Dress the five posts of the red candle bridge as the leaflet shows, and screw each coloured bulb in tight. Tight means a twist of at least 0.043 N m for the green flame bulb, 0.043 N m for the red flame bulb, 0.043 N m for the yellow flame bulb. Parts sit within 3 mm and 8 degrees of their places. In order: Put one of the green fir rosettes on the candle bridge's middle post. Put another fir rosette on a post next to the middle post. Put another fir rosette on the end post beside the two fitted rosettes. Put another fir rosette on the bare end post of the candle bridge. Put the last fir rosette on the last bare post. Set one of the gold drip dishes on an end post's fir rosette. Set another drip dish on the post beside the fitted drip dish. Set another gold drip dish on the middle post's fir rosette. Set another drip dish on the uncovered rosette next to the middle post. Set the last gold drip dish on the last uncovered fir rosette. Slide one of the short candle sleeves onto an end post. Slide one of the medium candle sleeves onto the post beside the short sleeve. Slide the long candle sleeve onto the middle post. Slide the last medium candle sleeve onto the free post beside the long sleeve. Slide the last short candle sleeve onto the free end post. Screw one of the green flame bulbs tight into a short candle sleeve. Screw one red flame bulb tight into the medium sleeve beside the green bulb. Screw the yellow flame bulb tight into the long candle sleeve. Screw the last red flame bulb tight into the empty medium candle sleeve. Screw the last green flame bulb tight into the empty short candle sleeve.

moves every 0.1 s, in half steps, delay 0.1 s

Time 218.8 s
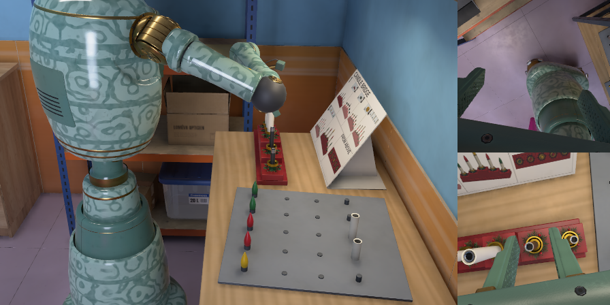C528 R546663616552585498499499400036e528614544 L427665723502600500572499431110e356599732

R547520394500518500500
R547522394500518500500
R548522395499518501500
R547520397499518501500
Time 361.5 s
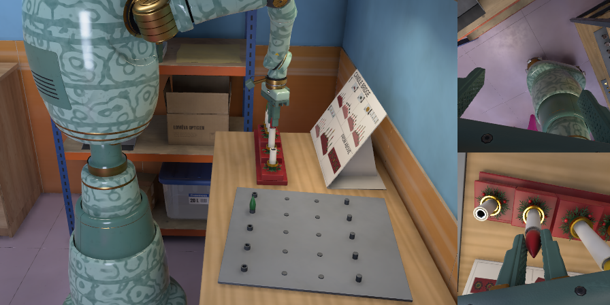C528 R540674626496600502483497599018e532558585 L427650723503600501572499431110e355585730

R499498499500614500500e500498500
R499498499500610500500e500500500
R499498499500592500500e500500500
R499498499500562500514e501502496
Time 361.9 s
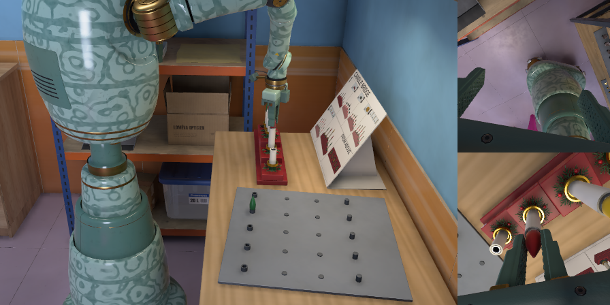C528 R540674626499600504560497580018e532558585 L427650723503600501572499431110e355585730

R499498499500494500509e501502496
R499498499500426500500e500500500
R499500499500392500500e500500500
R500500500500386500500e500500500
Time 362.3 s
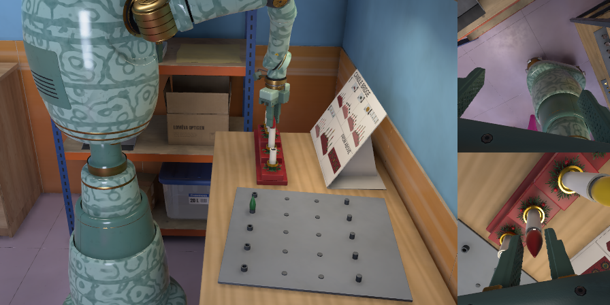C528 R540674626499600504544497590027e532558584 L427650722503600501572499431110e355585730

R500500500500386500500e500500500
R500498500500388500500e500500500
R500498500500386500500e500500500
R500500500500386500500e499500504
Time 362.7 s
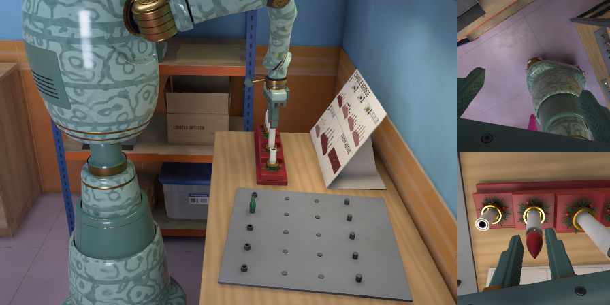C528 R540674626496600502463497593027e532558584 L427650723503600501572499431110e355584730

R499500499500388500500e499498504
R499498499500386500500e499498504
R500498500500386500500e499496501
R500500500500386500500e499500504
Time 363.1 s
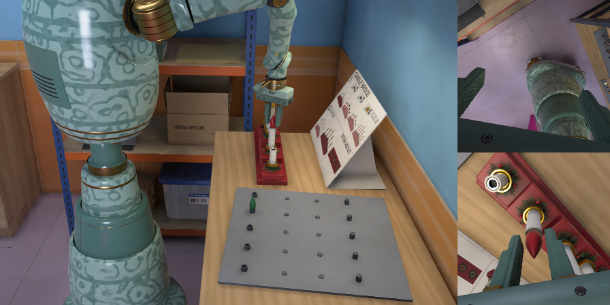C528 R540674625496600498406497534027e532558585 L427650723503600501572498431110e355585730

R500500500500388500500e500500500
R500500500501386499500e500500500
R499500499501386499500e500500500
R499498499500386500500e500500500
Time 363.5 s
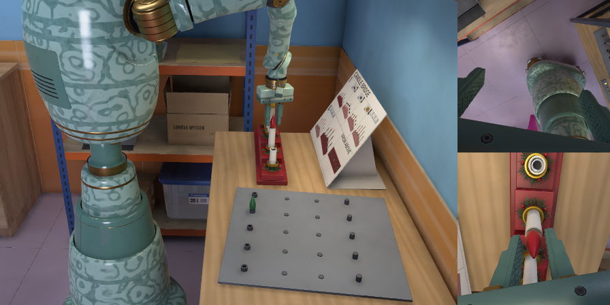C528 R540675625499600497411497454027e532558585 L427650723503600501572499431110e355585730

R500498500500386500500e500500500
R500500500500386500500e500500500
R500500500500388500500e500500500
R500498500500388500500e500500500
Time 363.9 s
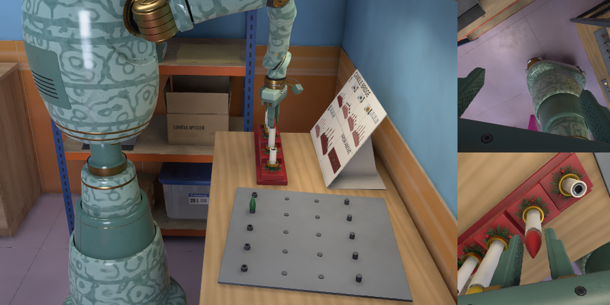C528 R541674625502600497475497403027e532558585 L427650723503600501572499431110e355584730

R500498497501386499500e500500500
R501500499501386499500e500500500
R500500500500386500500e500500500
R497500500500390500500e500500500
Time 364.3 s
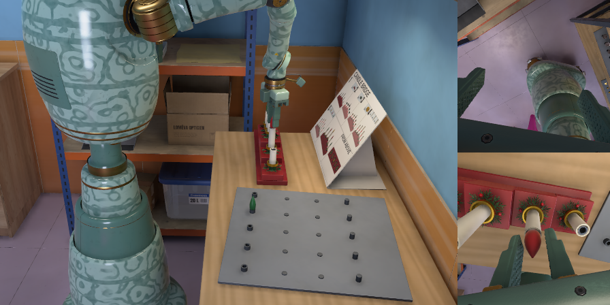C528 R541674625504600499555497416027e532558585 L427650722503600501572499431110e355584730

R499498499500408500500e500500500
R499498499500432500500e500500500
R500500500500464500500
R500500500500486500500
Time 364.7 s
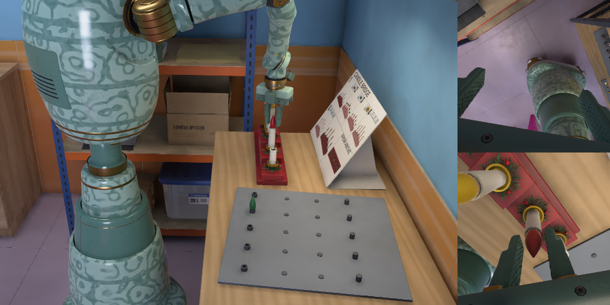C528 R541674626504600501593497463027e532558585 L427650722503600501572499431110e355585730

hold
R500498500500500500487
hold
hold
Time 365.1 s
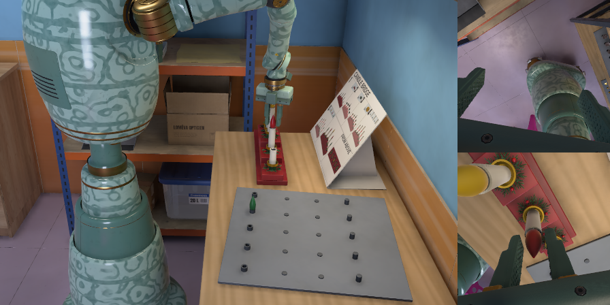C528 R541674626504600501594497465018e532558584 L427650723503600501572499431110e355585730

hold
R499498499500502500494
hold
hold
R500498500500546500500e500500500
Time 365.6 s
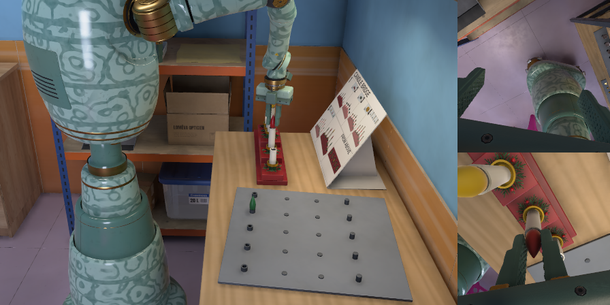C528 R541674626504600501593497464018e532558584 L427650723503600501572499431110e355585730

R500498500500592500500e499498504
R500498500500612500500e500500500
R500498500500614500500e500500500
R501498499501612499500e499498504
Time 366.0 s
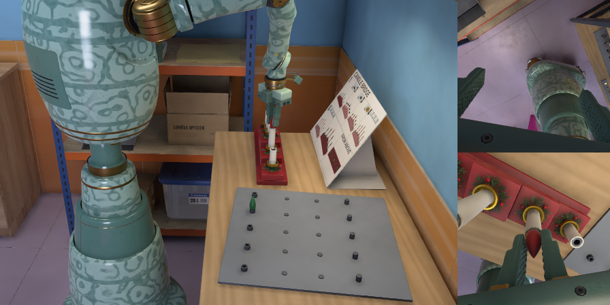C528 R541675625503600499544497410018e532558585 L427650723503600501572499431110e355585730

R501498499501612499500e499498504
R501498499500612500500e500500500
R500498497500614500500e500500500
R500498497500616500500e500498500
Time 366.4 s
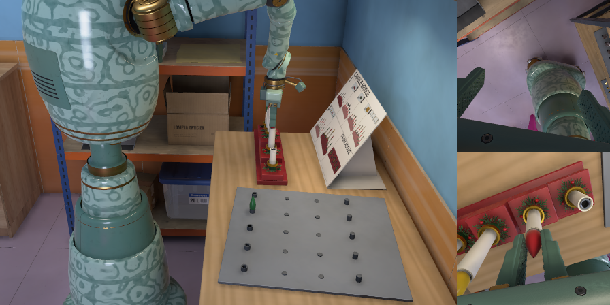C528 R541675625502600497464498407018e532558585 L427650723503600501572498431110e355585730

R500498497500614500500e500500500
R500498497500614500500e500500500
R500498497500614500500e500500500
R500498497500614500500e500498500
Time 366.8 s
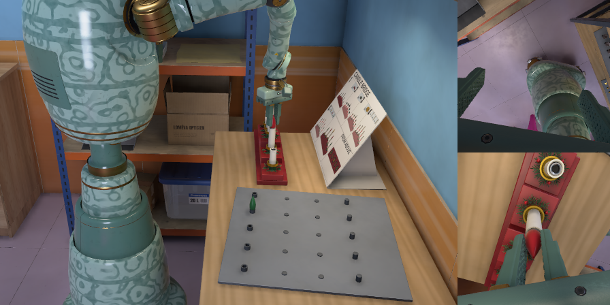C528 R540675625499600497407498465018e532558586 L427650723503600501572499431110e355585730

R500498497500614500500e500500500
R500498497500612500500e500500500
R498498496500612500500e500500500
R497498497499614501500e500500500
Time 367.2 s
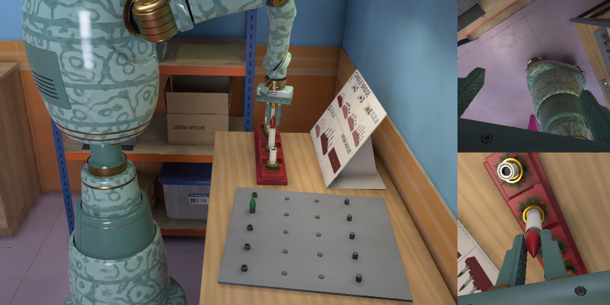C528 R540675626497600499411497545018e532558586 L427650723503600501572499431110e355585730

R497498497499614501500e501504499
R497498497500614500500e501500496
R499498499500612500500e500500500
R499500499500594500500e501502496
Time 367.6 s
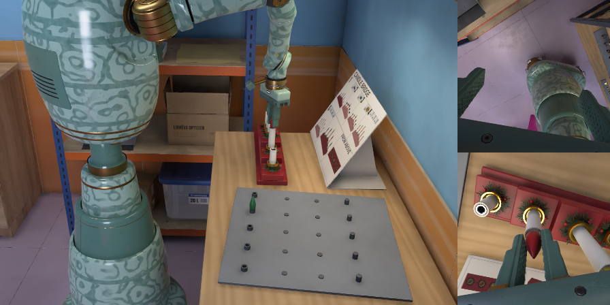C528 R540675626496600502473497596019e532558585 L427650722503600501572498431110e355584730

R501500499500570500500
R501498499500538500500e500500500
R500498497500514500500
hold
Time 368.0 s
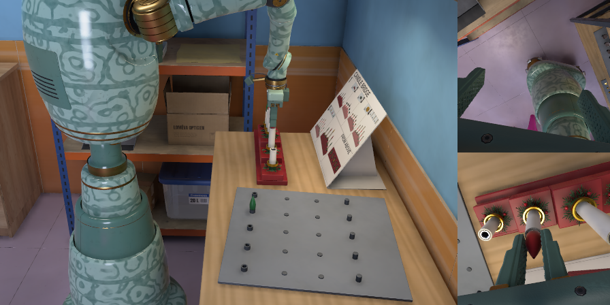C528 R540675626497600503505497600018e532558585 L427650723503600501572499431110e355585730

hold
R499498499500500500515
R499498499500500500514
hold
R500500500
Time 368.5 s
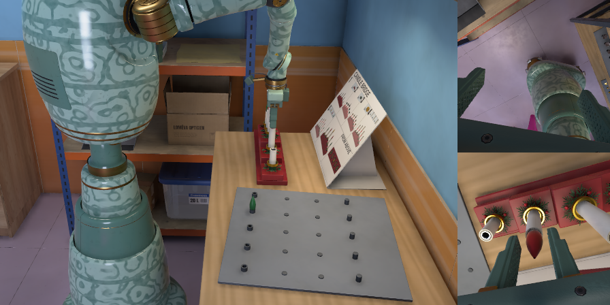C528 R540675626497600503506497600032e532558585 L427650722503600501572499431110e355585730

hold
hold
hold
R500478500e502490480
R501452499e502480462
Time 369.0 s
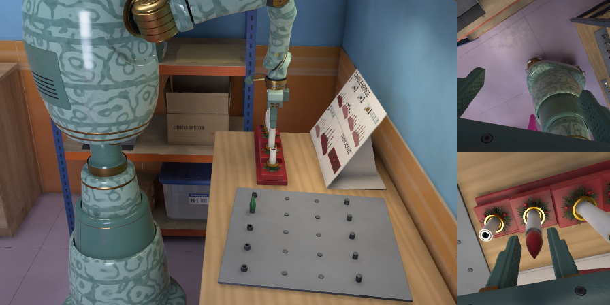C528 R540673626497600503505497600032e532557584 L427650723503600501572499431110e355585730

R500426494500496500500e497462452
R495420482500490500500
R487450451500468500500
R481494416499446499500
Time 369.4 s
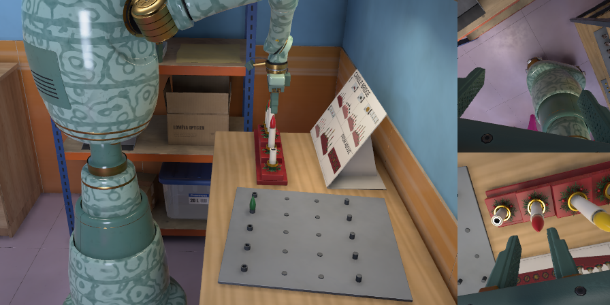C528 R539659621497600503495497600032e531549571 L426650723503600501572498431110e355584730

R476522398499436501500
R475530397499434501500
R475536397500434500500e490536397
R475540399500436500500e482546395
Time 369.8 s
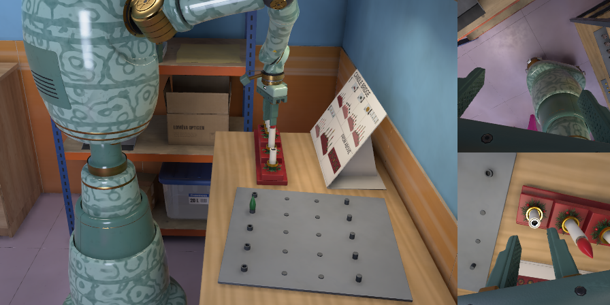C528 R534665600496600501449497586032e530555550 L427650722503600501572498431110e355584730

R473544398499436499500
R473548398497436500500
R476550404497438500500
R475554405499438499500
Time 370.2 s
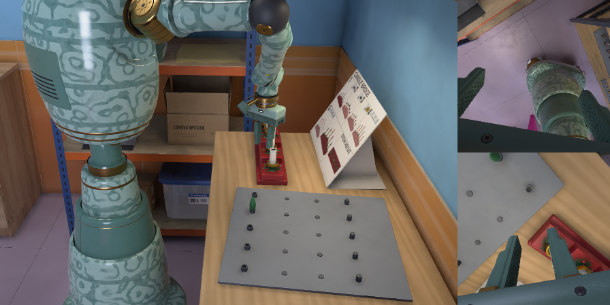C528 R528675578496600499415497553032e523564530 L427650722503600501572498431110e355585730

R475556405500440500500
R477558406500442500500
R482556422499452499500
R484552443499464499500
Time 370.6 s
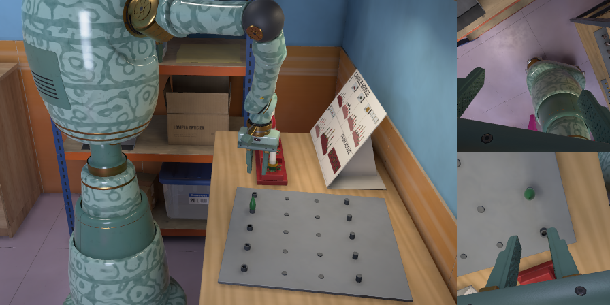C528 R523688560497600498401497515032e521566527 L427650723503600501572498431110e355585730

R490542464499478499500
R496530480499488499500
R498516493
hold
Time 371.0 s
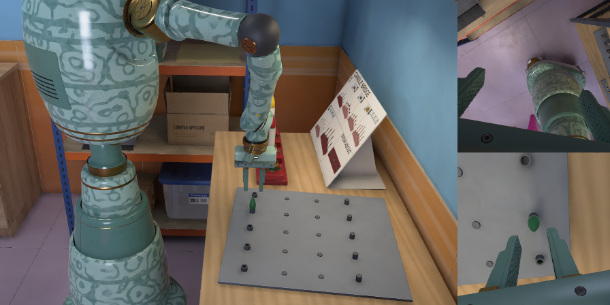C528 R522695555498600497400498503032e519573523 L427650722503600501572498431110e355585730

hold
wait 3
R501500501
hold
hold
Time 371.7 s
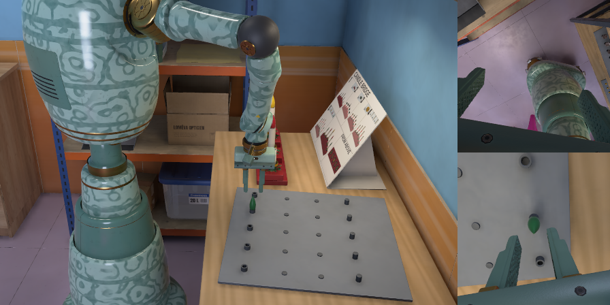C528 R522695555498600497400498504032e519573523 L427650722503600501572499431110e355585730

hold
R500518500
R500538500
R500548497
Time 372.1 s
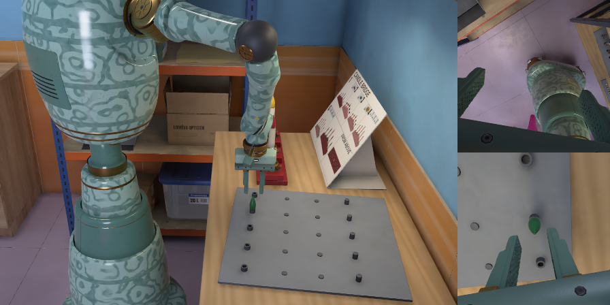C528 R522699555498600497400498504032e517579520 L427650723503600501572498431110e355585730

R501550499e457576467
R500542500500500500500e463566478
R499528499e475544489
R500512500
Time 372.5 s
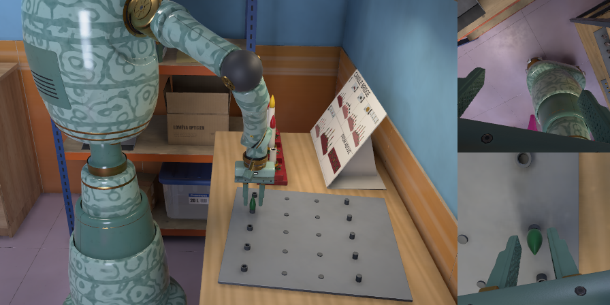C528 R522708555497600497400497504032e509592515 L427650722503600501572499431110e355585730

hold
R500500500
hold
R500500500500500500482
hold
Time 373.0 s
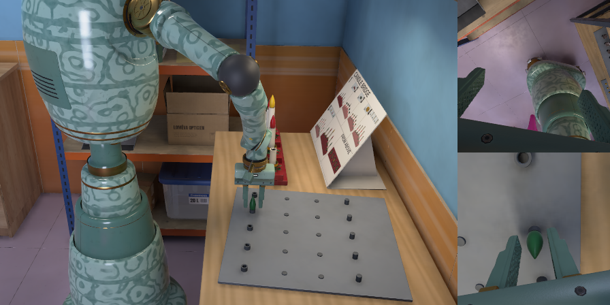C528 R522708555497600497400498504031e509592515 L427650722503600501572499431110e355585730

hold
hold
R499500499500500500494
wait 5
R499500499
hold
hold
R499480499
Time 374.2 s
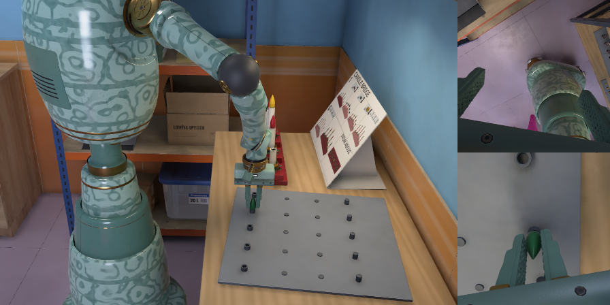C528 R522708555497600497400498504018e509592515 L427650722503600501572499431110e355584730

R500456500500498500500
R503432511500486500500
R507420522501472501500
R509428535500450503500
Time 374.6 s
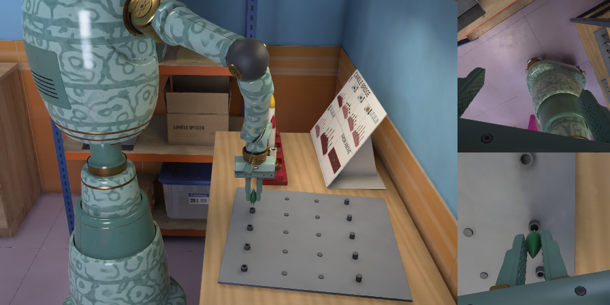C528 R522698556498600497400498497018e518575522 L427650722503600501572499431110e355584730

R512446546499432501500e531450544
R518464551500422500500
R518474551500422500500
R520478553500422500500
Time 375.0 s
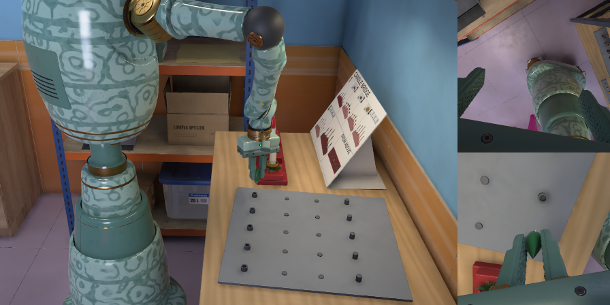C528 R525688564499600496410497456018e523569528 L427650722503600501572499431110e355585730

R519478554501422501500
R519480554501422501500
R520480553501422499500
R518480551501422499500
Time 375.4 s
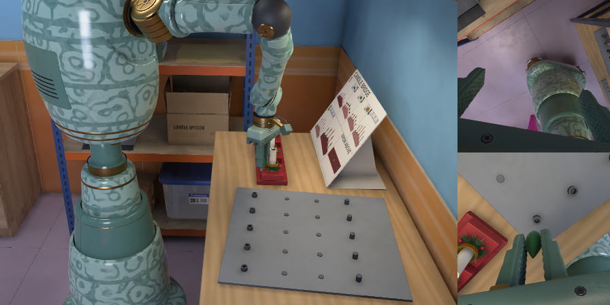C528 R530683577501600496455497411018e529563542 L427650722503600501572499431110e355585730

R518478551500422500500
R516478552500422500500
R517478553500422500500
R517480553500422500500
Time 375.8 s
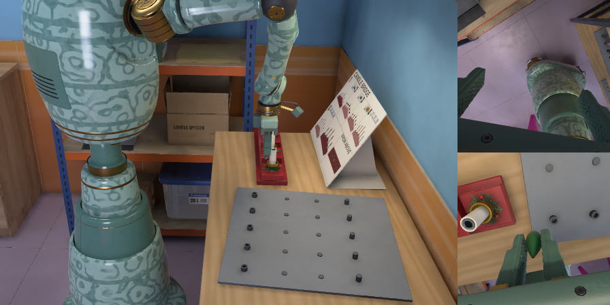C528 R534679588503600498511497401018e532557557 L427650723503600501572499431110e355585730

R517482553501422501500e503492538
R518486551501424501500
R518490549500428500500
R514500542500436500500
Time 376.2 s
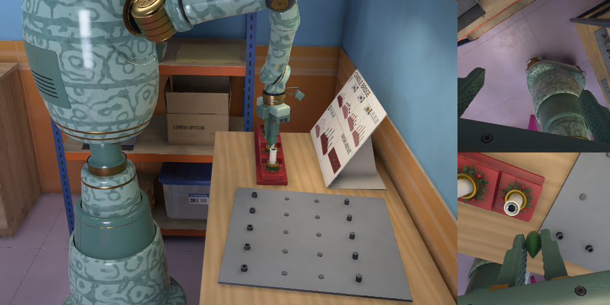C528 R539675599504600500562497422018e533556565 L427650722503600501572499431110e355584730

R510508536501448499500
R507518522501466499500
R503520511500480500500
R502514504
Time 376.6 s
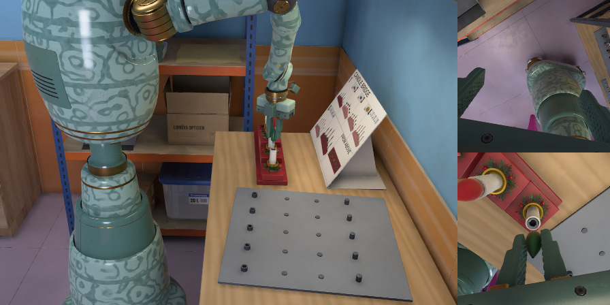C528 R541678606504600501584497447018e534560569 L427650723503600501572499431110e355584730

hold
hold
hold
hold
R499514499
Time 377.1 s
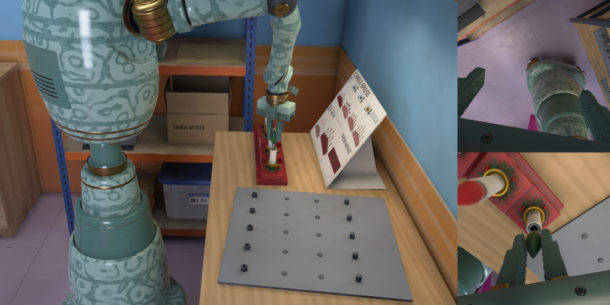C528 R541679607504600501586497448018e534560569 L427650722503600501572499431110e355584730

R499526499e498500547
R500522497e496494558
R503510500e494488546
Re497496521
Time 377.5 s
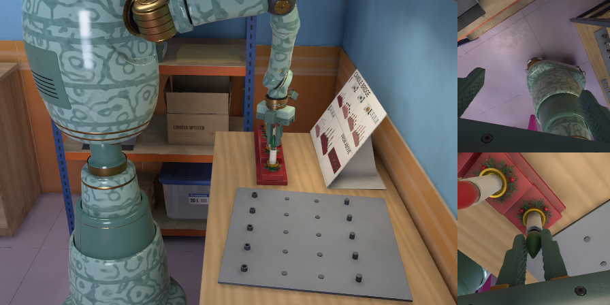C528 R541683606504600501585497448018e534560578 L427650723503600501572499431110e355584730

hold
hold
hold
R500502497500544500500
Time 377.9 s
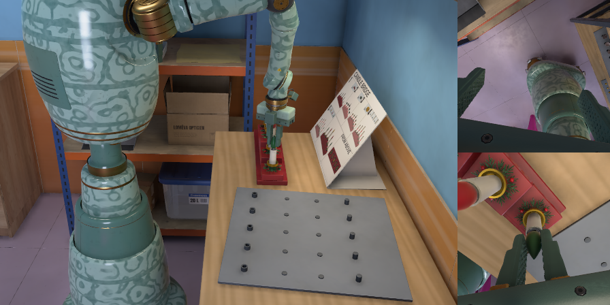C528 R541683606504600501585497448018e533560579 L427650723503600501572499431110e355585730

R500502497500590500500e499498507
R500502497500612500500e500502503
R500502497500612500500e500504503
R500502497500614500500e499500507
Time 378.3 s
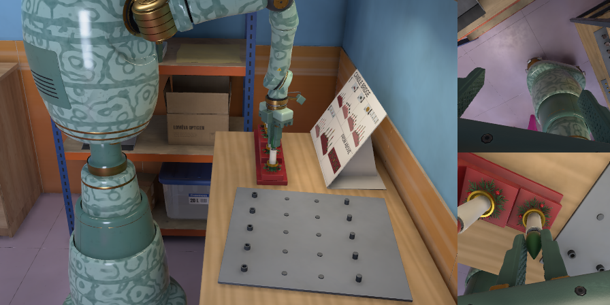C528 R541683606504600499539498408018e533559580 L427650723503600501572498431110e355585730

R500502497500612500500e500500500
R499502499500612500500e500502503
R499502499500612500500e500504503
R500502500500612500500e500502503
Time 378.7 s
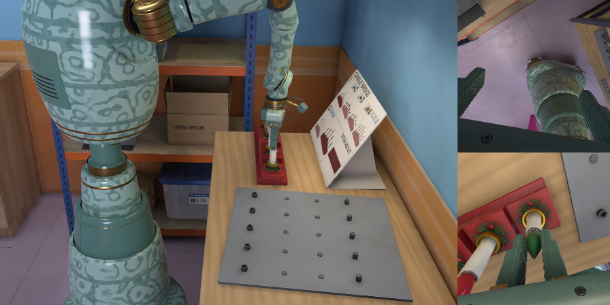C528 R541683605502600497459498409018e533559581 L427650722503600501572499431110e355585730

R500502500500612500500e500502503
R500502500500610500500e500502503
R500502500500612500500e501502496
R500500500500614500500e501502496
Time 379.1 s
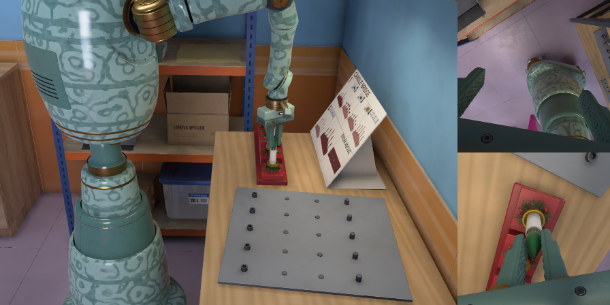C528 R540683605499600496405498468018e533559581 L426650722503600501572498431110e355585730

R501500501500612500500e500500500
R501500501500612500500e500500500
R501500501501612499500e500502503
R501500501501612499500e499498504
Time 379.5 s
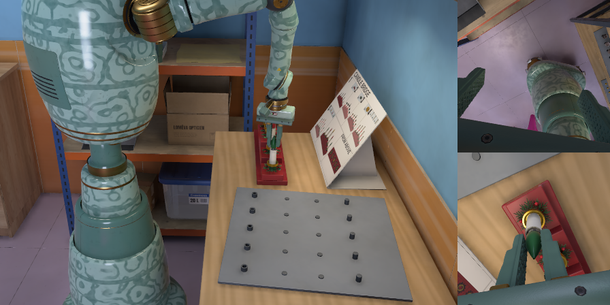C528 R539684606496600498412498548018e533559581 L426650722503600501572498431110e355584730

R503500500500612500500e500500500
R503500500500612500500e501504496
R503500500501612499500e501502496
R503500500501612499500e500500500
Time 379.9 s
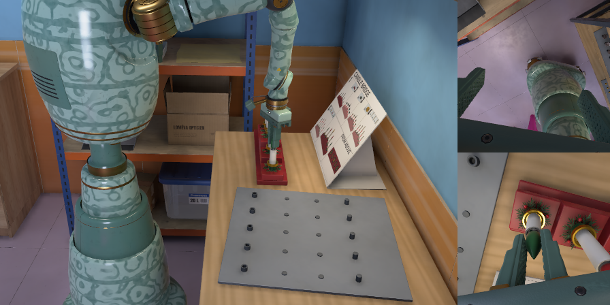C528 R539684606496600501476498597018e533559580 L426650723503600501572498431110e355585730

R503500500500612500500e500500500
R503500500500612500500e500500500
R503502500500606500500e500502503
R504500498501582499500e499498504
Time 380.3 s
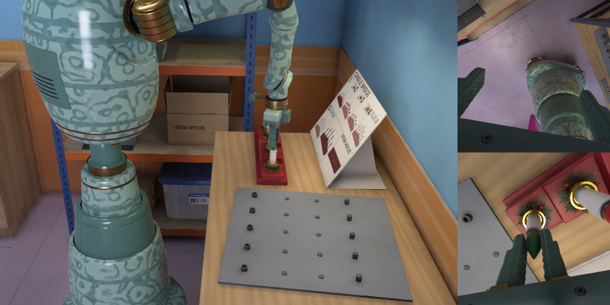C528 R540684607499600504554498584018e533559581 L426650723503600501572498431110e355585730

R503500497500546500515
R503500497499480499509e500500500
R503500497499418499500e500500500
R500500500500390500500e500500500
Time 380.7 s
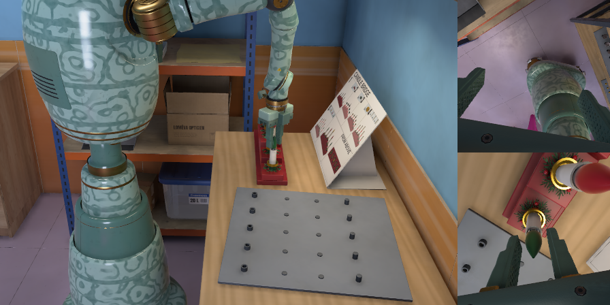C528 R540684607500600503563498577027e533559581 L427650723503600501572499431110e355584730

R499500501500386500500e500500500
R500498500500386500500e499498504
R499498499500388500500e499498504
R499500499500386500500e500500500
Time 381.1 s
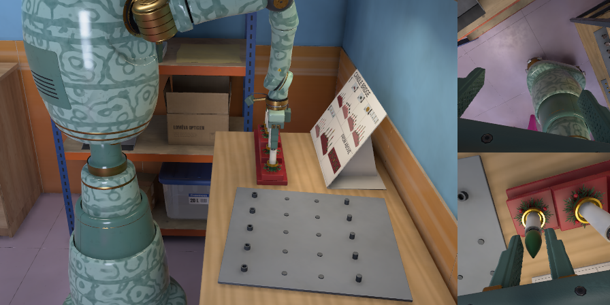C528 R540684606497600502485498599027e533559581 L427650723503600501572499431110e355585730

R500500500500386500500e500502503
R500500500500386500500e499500507
R500500500500388500500e499498504
R499500499500386500500e499498504
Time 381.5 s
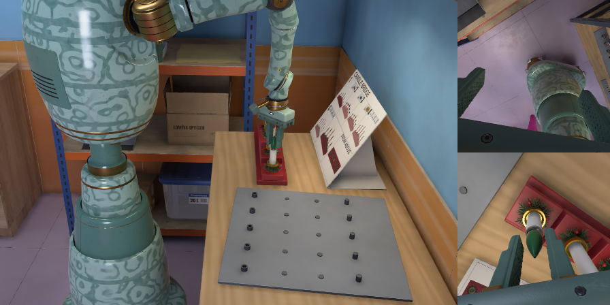C528 R540684606496600499417498555027e533559582 L427650722503600501572499431110e355585730

R500498500500386500500e500500500
R500498500500386500500e500500500
R499500499500386500500e500500500
R500498500500388500500e500500500
